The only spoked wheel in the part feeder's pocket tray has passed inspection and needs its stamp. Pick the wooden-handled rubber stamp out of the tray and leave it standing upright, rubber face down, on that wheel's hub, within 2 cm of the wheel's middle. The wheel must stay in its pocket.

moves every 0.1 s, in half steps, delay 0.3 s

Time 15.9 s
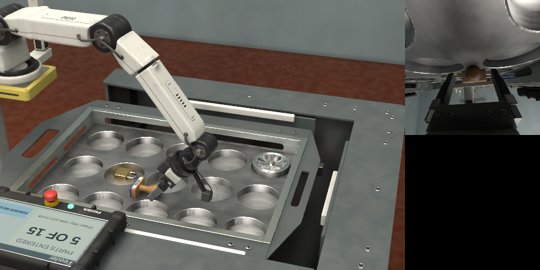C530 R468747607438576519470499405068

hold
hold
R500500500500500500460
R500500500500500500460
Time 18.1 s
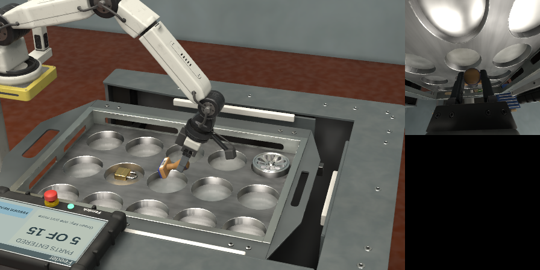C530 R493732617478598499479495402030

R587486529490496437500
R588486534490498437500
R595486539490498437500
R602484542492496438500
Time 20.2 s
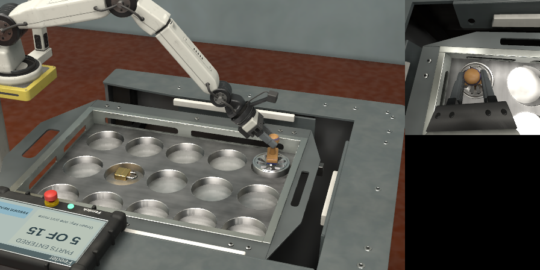C530 R549730639573568490487500401030

R500506500
R500506500
R499508502
R500500500
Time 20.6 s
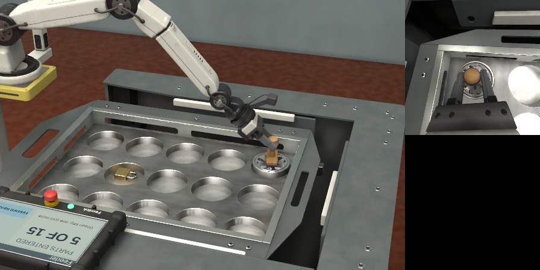C530 R548732639573568490487500401030

hold
hold
hold
hold
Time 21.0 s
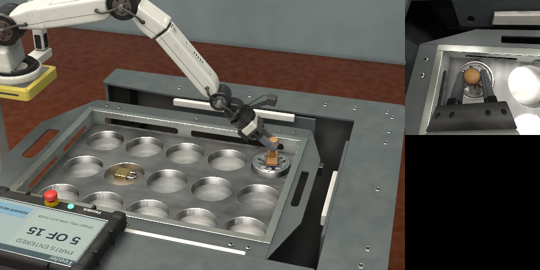C530 R548732638573567490487499401030

hold
R499500502500500500517
hold
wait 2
R500496500500500500522
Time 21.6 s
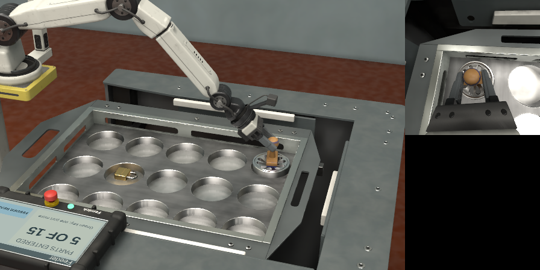C530 R548732639573568490486500401047

R492484502
R478468504
R464454507
R453446509
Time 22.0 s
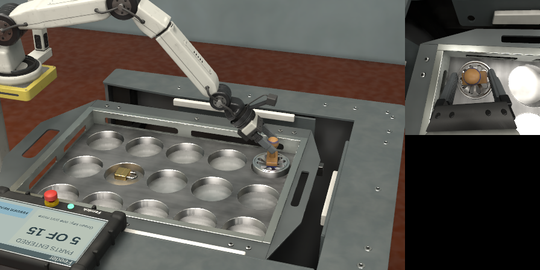C530 R548731639573568490487500401068

R444444507
R442448506
R453462504
R467476502
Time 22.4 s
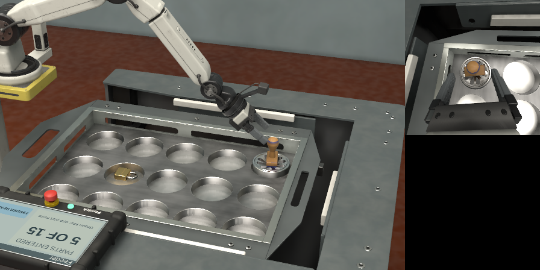C530 R540721640573567490486500401068

R483490500
hold
hold
hold
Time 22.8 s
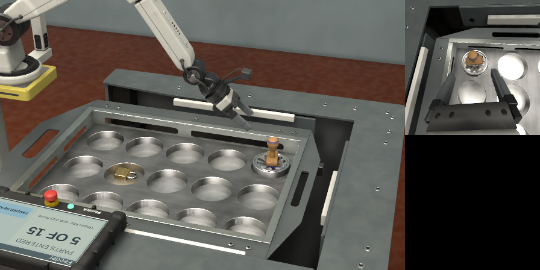C530 R531713641573567490487499401068

hold
hold
hold
hold
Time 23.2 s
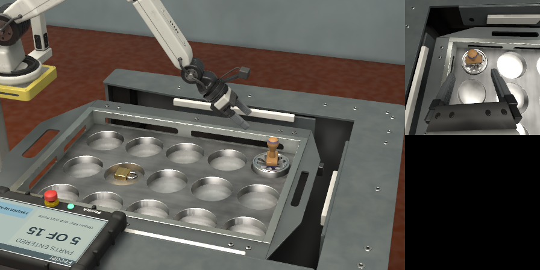C530 R530713641573568490487500401068

hold
hold
hold
hold
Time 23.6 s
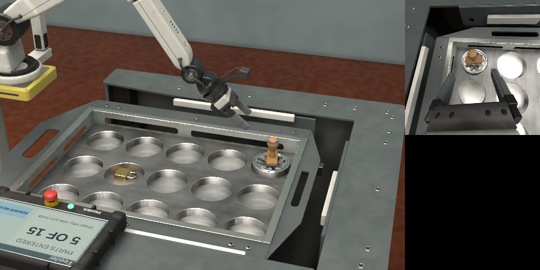C530 R530713641573568490487500401068

done
